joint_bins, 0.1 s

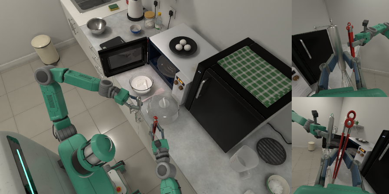R joints 148 51 65 123 8 -2 123, 421 -66 647, 41 91 0, 91 -41 0, 14. L joints 168 42 42 121 78 -17 61, 420 67 662, 41 -91 -1, -91 -41 0, 18. Torso joints 179. Base. Camera 152 -364 1531, 32 44 -84, 81 -58 0

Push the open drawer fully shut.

128 127 128 128 128 128 128 1 128 128 127 128 127 127 128 0 128 133 106 128
